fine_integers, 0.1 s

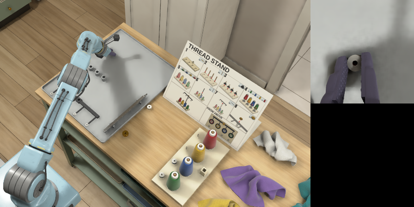R 775 290 22, 59 -16 -79, -26 -97 0, 19. Base. Camera -21 -639 1464, 42 34 -84, 66 -75 2
77532,29047,2219,28655,-3813,9845,1922,0,0,0

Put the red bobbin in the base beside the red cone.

77533,29048,3819,28657,-3815,9837,0,-2,5,-1
